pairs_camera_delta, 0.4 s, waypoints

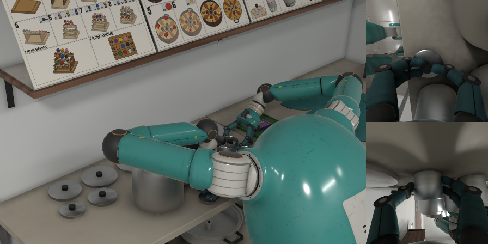R 175 81 2149, -57 80 -16, 68 35 -64, 51, tips 0 -33 145, 12 34 147, -12 36 146. L 81 238 1889, 4 91 42, -67 -29 68, 13, tips 0 17 129, 12 -12 130, -12 -14 130. Base. Camera 1110, 1 -88 -47

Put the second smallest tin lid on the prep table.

R: position x=+0 y=+0 z=+0 grip=-14 thumb thumb_x=+0 thumb_y=+22 thumb_z=-6 index index_x=+0 index_y=-18 index_z=-3 middle middle_x=+0 middle_y=-18 middle_z=-4 | L: position x=+0 y=+0 z=+0 rotation rx=+0.0 ry=+0.0 rz=+0.1 grip=+13 thumb thumb_x=+0 thumb_y=+8 thumb_z=+1 index index_x=+0 index_y=-10 index_z=+0 middle middle_x=+0 middle_y=-8 middle_z=+0
